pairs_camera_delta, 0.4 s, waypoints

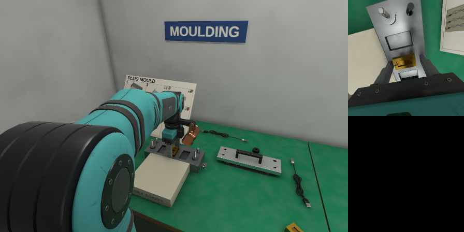R -1 144 836, 4 87 49, 41 -46 79, 70. Base. Camera 1382, -3 -88 -48

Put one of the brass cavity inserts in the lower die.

position x=-5 y=-51 z=-32 rotation rx=-0.8 ry=-7.5 rz=-4.0 grip=+2 | base forward=+0 left=+0 turn_left=+0.0
